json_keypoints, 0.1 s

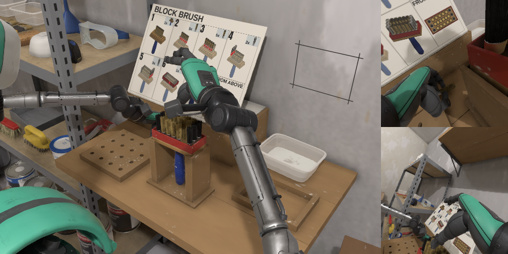R 520 3 337, 21 80 -56, 48 41 77, 96, tips 15 -12 123, 24 104 125, 6 106 125, -10 40 66, -22 39 60. L 660 146 37, 0 -27 -96, -98 21 -6, 2, tips 17 -34 106, 18 -57 108, 6 -44 67, -10 -42 60, -21 -41 55. Base. Camera -33 -493 692, 66 54 -53, 63 -78 -1
{"right": {"points": [494.4, -93.4, 403.7, 491.6, -20.9, 292.0, 547.5, 26.9, 381.7], "thumb": [14.9, -12.5, 122.9], "index": [23.7, 103.9, 124.9], "middle": [6.5, 106.2, 124.9], "ring": [-10.0, 40.1, 66.4], "little": [-21.6, 39.0, 59.9]}, "left": {"points": [659.6, 178.2, 152.7, 649.2, 148.4, 36.4, 670.3, 143.9, 37.7], "thumb": [17.3, -33.7, 106.5], "index": [18.4, -57.0, 107.9], "middle": [6.2, -43.7, 67.4], "ring": [-9.6, -41.8, 59.9], "little": [-21.5, -40.6, 54.7]}, "base": [0.0, 0.0, 0.000]}

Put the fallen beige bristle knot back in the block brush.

{"right": {"points": [494.3, -93.4, 403.8, 491.4, -20.8, 292.1, 547.4, 26.8, 381.9], "thumb": [14.8, -11.8, 123.3], "index": [23.7, 105.9, 125.2], "middle": [6.3, 106.0, 125.1], "ring": [-10.2, 40.4, 66.5], "little": [-20.9, 39.3, 60.1]}, "left": {"points": [658.6, 181.5, 172.7, 648.6, 151.6, 56.5, 668.7, 147.3, 57.7], "thumb": [17.4, -34.9, 105.8], "index": [18.5, -54.7, 106.7], "middle": [6.2, -43.7, 67.6], "ring": [-9.7, -41.7, 59.0], "little": [-21.2, -40.6, 54.8]}}
